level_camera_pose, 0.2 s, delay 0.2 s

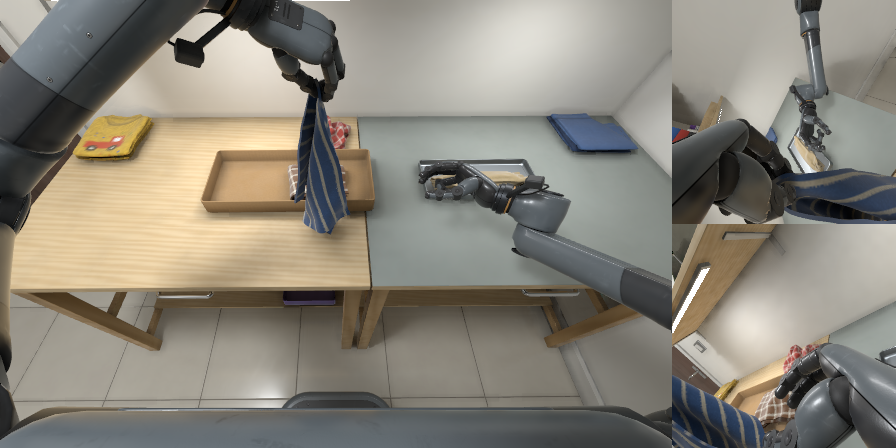R 205 463 437, -97 21 -8, -8 0 100, 34, tips 17 22 124, 26 72 124, 6 72 125, -13 40 67. L -30 241 431, 13 91 39, -99 8 14, 0, tips 18 -44 121, 25 -59 124, 6 -53 122, -14 -43 56. Base. Head 0 54. Camera 634, 0 81 58, 100 0 0
R551616359403521492492500600034t500500500i500500500m500500500r500500500 L493560358513591539401508514000t500500500i500500500m500500500r500500500 B500500500 E500500

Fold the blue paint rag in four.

Rr500500499 L493559358508583555400508504000t504472484i499518492m500511493
